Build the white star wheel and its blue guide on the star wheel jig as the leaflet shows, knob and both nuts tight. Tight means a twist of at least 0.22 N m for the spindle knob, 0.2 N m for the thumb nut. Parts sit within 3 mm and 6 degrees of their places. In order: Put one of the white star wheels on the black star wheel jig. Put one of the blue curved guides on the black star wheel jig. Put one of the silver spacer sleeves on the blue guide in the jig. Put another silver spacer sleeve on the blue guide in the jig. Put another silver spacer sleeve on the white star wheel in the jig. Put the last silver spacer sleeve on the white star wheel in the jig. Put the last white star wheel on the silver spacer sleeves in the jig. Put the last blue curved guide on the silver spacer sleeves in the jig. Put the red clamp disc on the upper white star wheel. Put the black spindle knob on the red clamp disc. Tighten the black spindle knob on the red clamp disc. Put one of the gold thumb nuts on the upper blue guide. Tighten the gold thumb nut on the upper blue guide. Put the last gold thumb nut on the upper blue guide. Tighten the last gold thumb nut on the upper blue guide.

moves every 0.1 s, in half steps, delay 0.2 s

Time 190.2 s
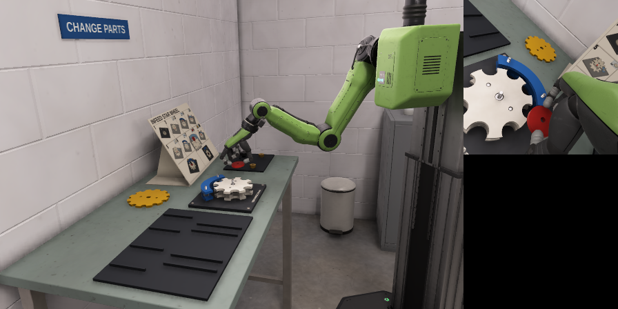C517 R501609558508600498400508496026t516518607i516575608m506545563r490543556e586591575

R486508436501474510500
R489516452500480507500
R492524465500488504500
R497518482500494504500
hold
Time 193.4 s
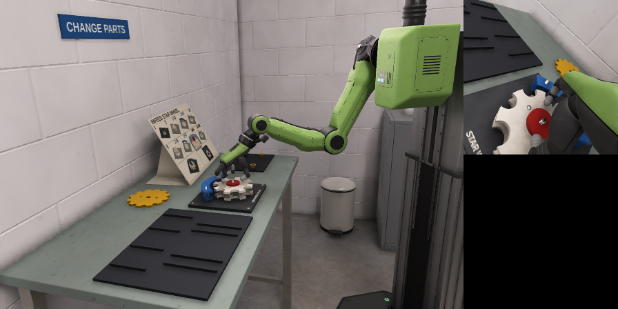C517 R497616542502600495402501480035t515513611i515582613m506543567r490542560e587591565

R502468568505520491500m500501504r500499505
R501484593506528490500
R503494606509532489500m500500501
R503500610509532489500m500500501
R503500610510532490500
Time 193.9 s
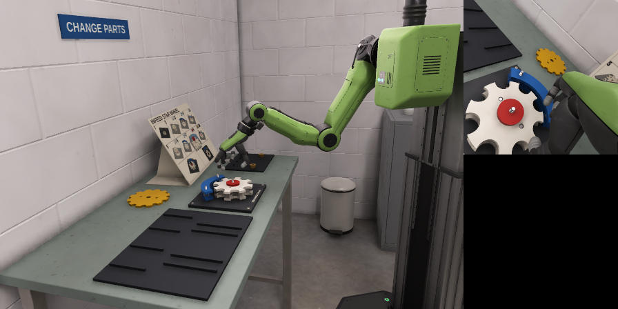C517 R497610557507600497400507495037t515511612i515582613m506544573r490540566e584589572

R503502610510532490500
R506500612511534493500
R507500611510534494500
R509500612510534494500
R509500612512534495500
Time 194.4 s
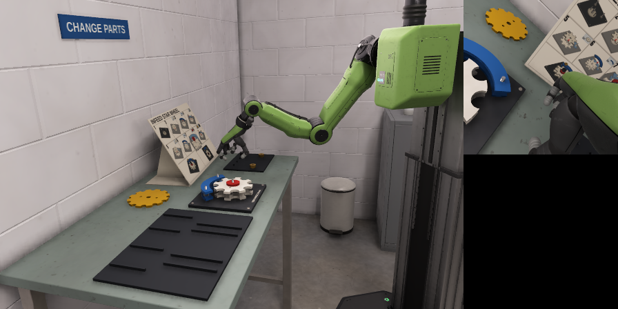C517 R499610586515599503404514526037t515511612i515582613m506544574r490541566e582587589

R511502613513532498500
R513502614513532498500
R517500614512534500500
R520502613513534501500
R524506611512532503500
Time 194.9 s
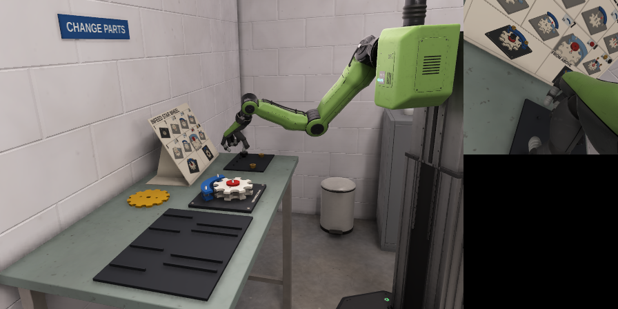C517 R502610614520598507417513555037t515511612i515582613m506544574r490541566e582583606

R525508609512532503500
R524508606511532504500
R521510595510528506500
R519516583509524505500
R517520563507518504500
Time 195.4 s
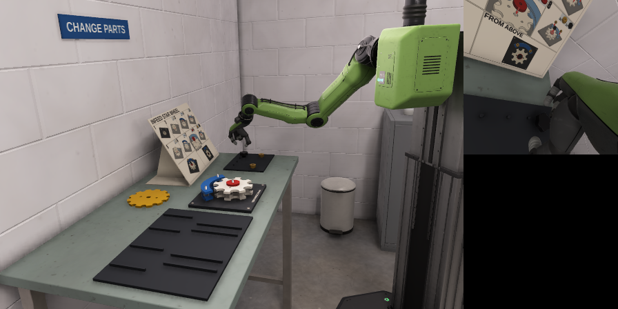C517 R508612645519597511439503579037t515511612i515582613m506544574r490541566e587576622

R513520545504512505500
R508514526
R504506509502502501500
hold
hold
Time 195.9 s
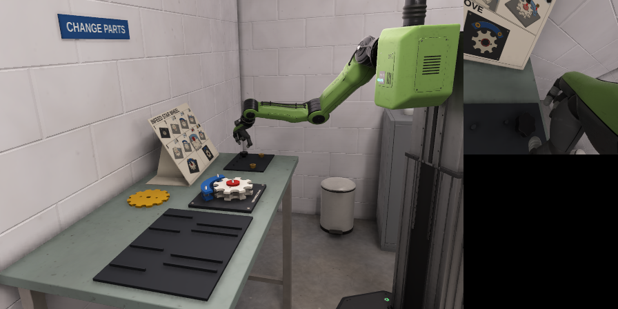C517 R510617655518598512447499585037t515511612i515582613m506544574r490541566e589575626

Rt500500501i499501502
Rt501496506i499506507
Rt501488511i499514511
Rt499482509i501519508
Rt500482504i501515503
hold
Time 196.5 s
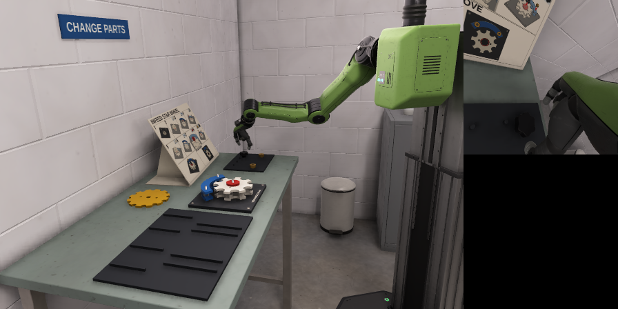C517 R510617655518598513447499585057t515499623i514599624m506544574r490541566e589575626

Rt500495500
hold
hold
Rt500505501i500495501
Rt500514501i500488501
Rt500515501i500488500
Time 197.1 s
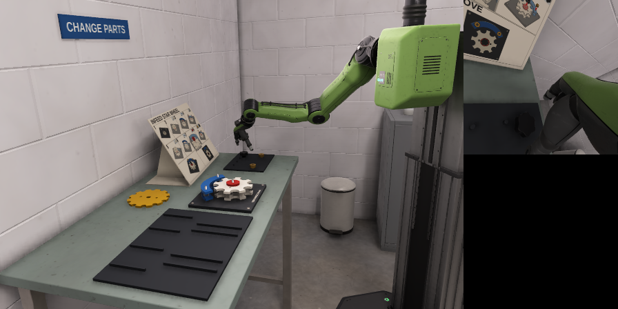C517 R510617655518598513447499585071t515488623i515604624m506544574r490541566e589575626

hold
Rt500504499i500491500
Rt500503498i500494500
Ri500495500
Rt500504500i500498500
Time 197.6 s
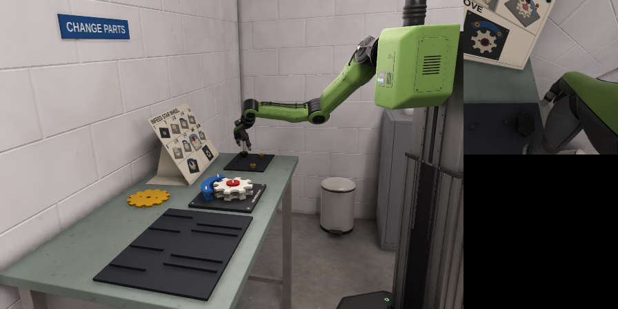C517 R510617655518598513447499585045t515505625i515585626m506544574r490541566e589575626

Rt500505500
Rt500507500i500493500m500500499
Rt500503500i500499500m499500500
Rt500506500i500494500m500500499r500500499
R500504500t500499500i500503500m500500501r500499500
R497520501497498501500
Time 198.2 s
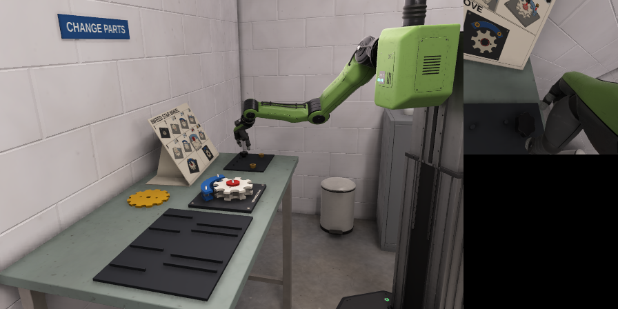C517 R510617655518598513447499585034t515512624i515580626m506544574r490541566e589575626

R496536500r500500501
R496538500497496501500
R498530499497498501500i500501500
R501518498
hold
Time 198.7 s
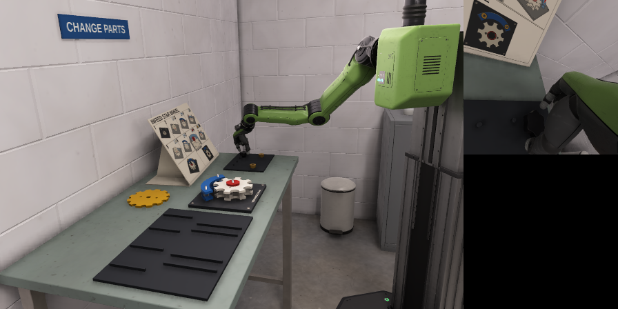C517 R510624655517598511445501584036t515511624i515582626m506544575r490540566e589576624

R500500500
hold
Rt500505500i500495500
Rt500512500i500488500
R499498502t500512500i500488500
Rt500510500i500489500
Rt500502500
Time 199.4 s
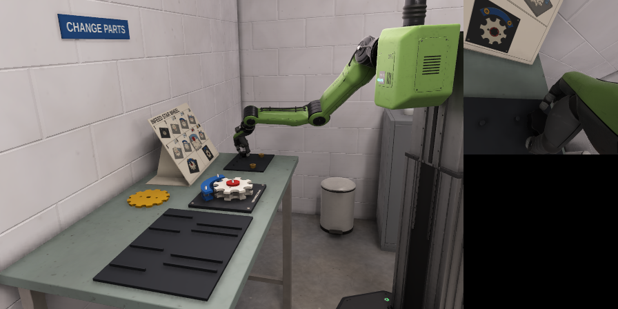C517 R510625655517598510445501584029t515516624i515577626m506544575r490540566e589576624

Ri501495499m500500499r500500499
Rt500506499i501492498m500500497r500500497
Rt501512497i501489497
Ri501491497m500500497r500500497
Rt501514497i501488497m500500497r500500497
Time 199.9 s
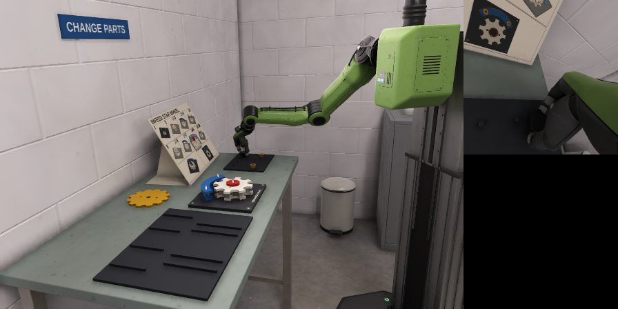C517 R510625656517598510445501584021t515520625i515569625m506544573r490540564e589576624

R501494498m500500497r500500497
R501476498502500501500m500500497r500500497
R500456493503500499500
R496444475502494497500t501512498m500500497r500501497
R490444450500486493500
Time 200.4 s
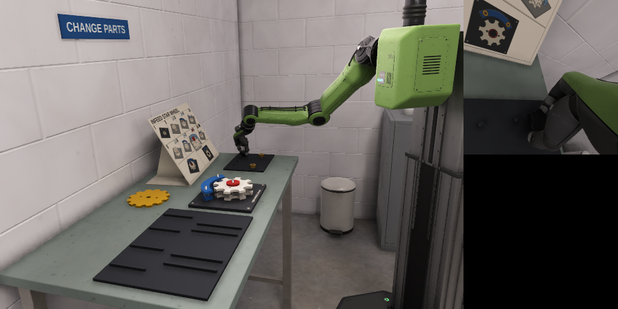C517 R510623655517598511445500584020t515522624i514570625m506544568r490540560e589576625

R483456425496476491500m500500497r500501498
R479472409493470489500
R477482404492466491500m500501498r500501499
R480488403492464491500
R481492401492464493500
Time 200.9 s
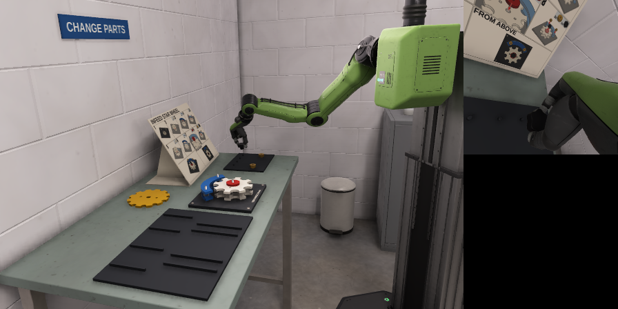C517 R507611641521597513433505574020t515522624i514570625m507544564r490542557e586576621

R483496402491464495500
R485496401493464496500
R487496402493462496500
R488498405493462496500
R488500405494464499500
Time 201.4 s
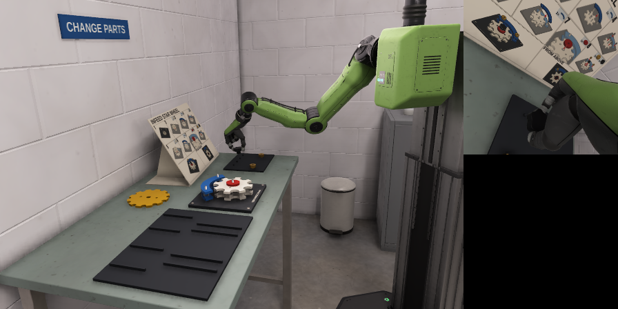C517 R502609616522597513413513548020t515522624i514570625m506545563r490542556e582581608

R490500406493464500500
R490500406495464501500
R491500407495462501500
R491502407496462502500
R492500405495462504500
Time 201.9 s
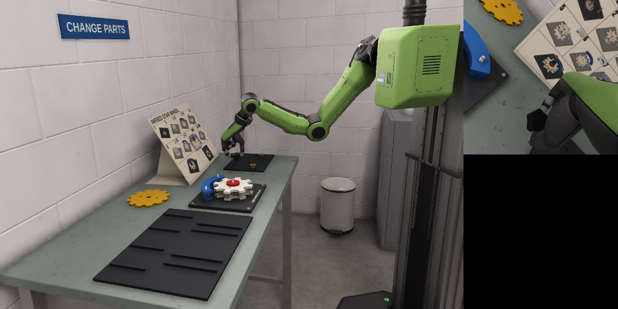C517 R499608592519597515403516516020t515522624i514570625m506545563r490542556e580585594

R494498406496464507500
R495498409496464507500
R497500410498464508500
R498500411498464511500t500513498m500500499r500501499
R502500413498466511500
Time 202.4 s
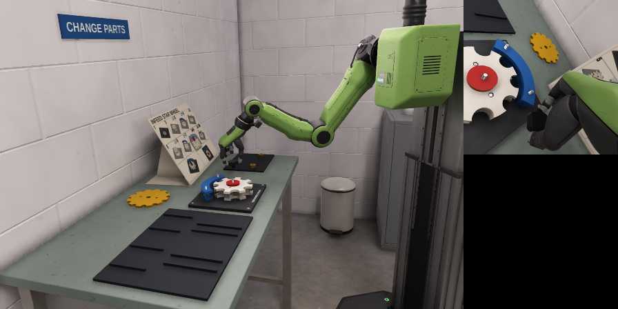C517 R496608567508598518403511478020t515522624i514570625m506545563r490542556e581588576

R504500421498468511500
R502502432498472511500
R502504445499478509500
R501504459500484507500
R501504478
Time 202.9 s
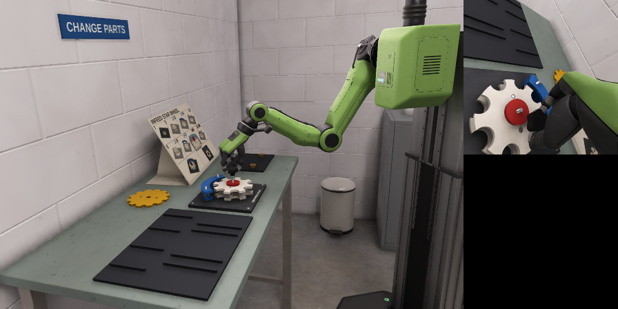C517 R496609547493598517413502451020t515522625i514570625m507545562r490543556e585589565

R502502489499496502500
hold
hold
hold
R501500498499502495500
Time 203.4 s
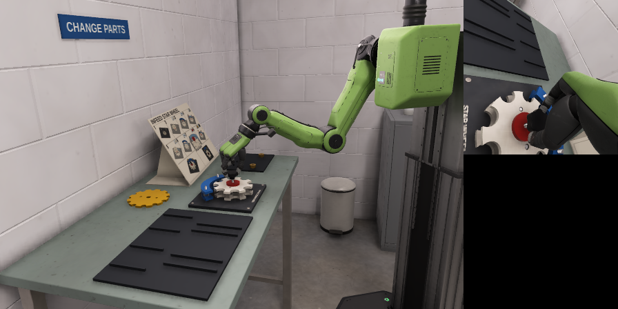C517 R496609543489598517416500446020t514522625i514570625m507545562r490543556e586589563

R501500498501502491500
R501502498
R502506501
R500508500501500498500
R499508502
hold
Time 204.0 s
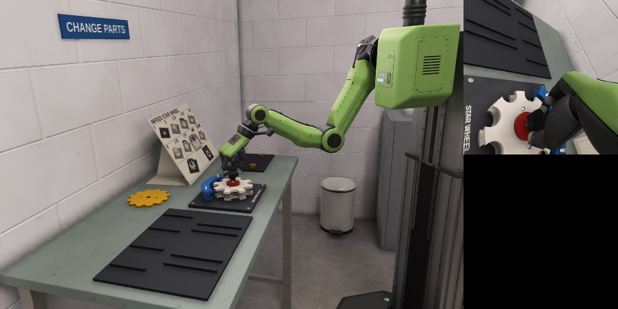C517 R496610542494598517415504447020t514522625i514570625m507545562r490543556e584589562

R500502500
hold
hold
Rt500509498i502491498
R500498500498502499500t500502500i501497500
R503498502494510499500t500499500i500501500
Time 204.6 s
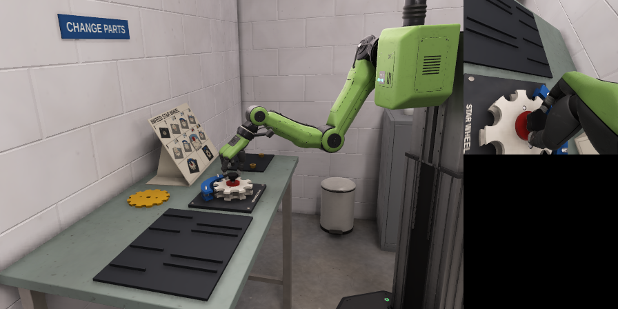C517 R496611542494598517415504447020t515522625i514570625m507545562r490543555e584588562

R509498505488520497500t500498500i499502500
R511500509483528497500t500497500i499503500
R512500511481530496500t500495500i500503500m500500501
R510500510484528495500t501492500i501507500m500499505r500498505
R512498511486524496500i501505499m500498507r500499505
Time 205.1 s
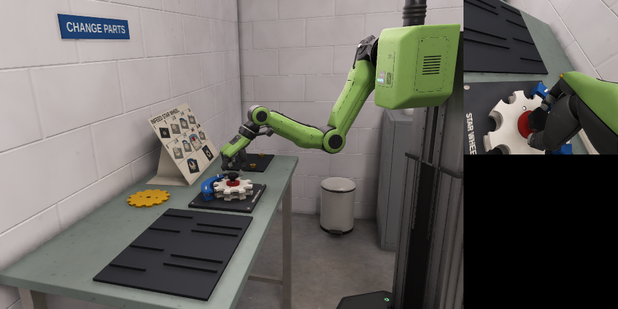C517 R498611543498600508408501460027t514519625i514577626m507545562r490543555e586589563

R512500528496516500500i501503499m500498507r500499505
R514500540506506501500m500500506r500499505
R527500537i500496500m500501504r500499505
R542500520i500494500m500501503r500499504
R547500495497500498500i501492501
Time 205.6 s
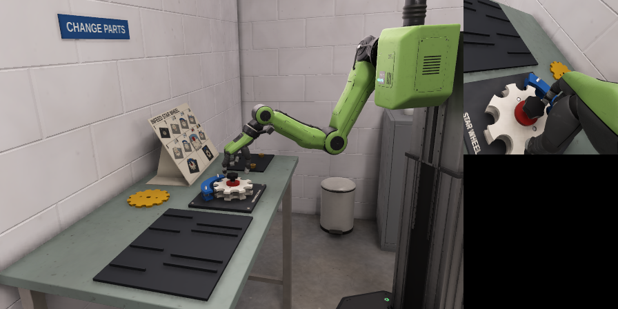C517 R502611550499600504404500474039t515512625i515588625m507543572r490541564e590592569

R543500470492500498500t500501500i502491501
R522500450489498496500i503492501
R497502438489498496500i503498500
R469504450492498498500i502503500
R455504474i501507501
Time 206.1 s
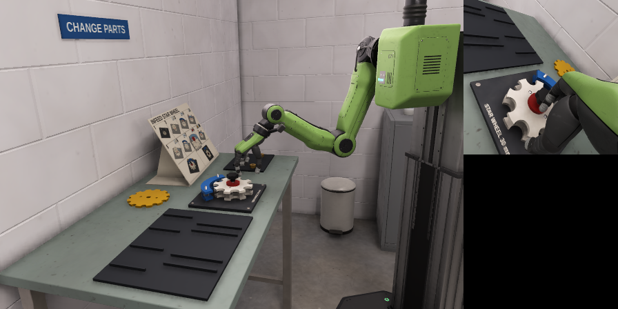C517 R509610543501600497403500474031t515512625i515572625m507544574r490540566e595594565

R452504507504500500500i500510501
R457502530508500502500i499511501
R475502550511500504500i497511500
R500502560511502504500i496503499
R527500546508500502500
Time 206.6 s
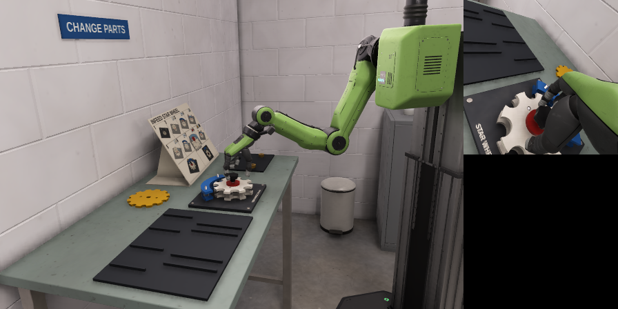C517 R500611544500600501404500473037t515513625i518586626m507544574r490540566e588591566

R542500520i498495500
R544500488497500498500i499495500
R538502467490500497500i501492501
R520504449489498496500i503492501
R501504431489496496500i503496500
